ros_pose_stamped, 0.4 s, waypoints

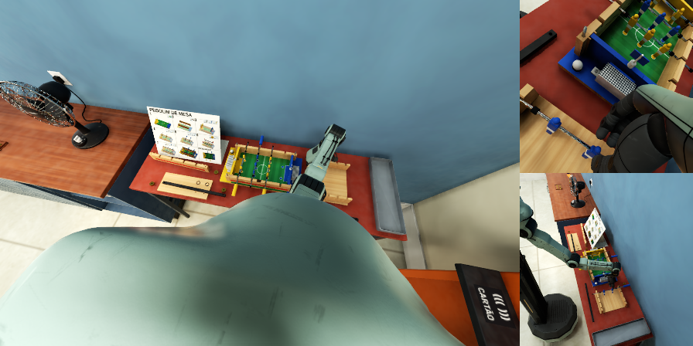R 666 -126 89, 8 -49 -87, -14 85 -50, 22, tips 20 36 149, 31 77 150, 8 77 150, -13 49 79. Base. Head 20 62. Camera 90 22 945, 44 16 -88, 34 -94 0
pose: {position: {x: 0.6662, y: -0.1258, z: 0.0894}, orientation: {x: -0.079, y: 0.963, z: -0.258, w: 0.021}}
gripper: {position: 0.0223}
thumb: {thumb_x: 0.0199, thumb_y: 0.0359, thumb_z: 0.1485}
index: {index_x: 0.0311, index_y: 0.0774, index_z: 0.1501}
middle: {middle_x: 0.0083, middle_y: 0.0772, middle_z: 0.1497}
ring: {ring_x: -0.0132, ring_y: 0.0487, ring_z: 0.0789}
base: {forward: 0.0000, left: 0.0000, turn_left: 0.000}
head: {pan: 0.350, tilt: 1.083}

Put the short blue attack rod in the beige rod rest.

pose: {position: {x: 0.6645, y: -0.0990, z: 0.1440}, orientation: {x: -0.034, y: 0.967, z: -0.253, w: 0.015}}
gripper: {position: 0.0226}
thumb: {thumb_x: 0.0200, thumb_y: 0.0362, thumb_z: 0.1486}
index: {index_x: 0.0312, index_y: 0.0772, index_z: 0.1501}
middle: {middle_x: 0.0083, middle_y: 0.0769, middle_z: 0.1496}
ring: {ring_x: -0.0132, ring_y: 0.0483, ring_z: 0.0798}
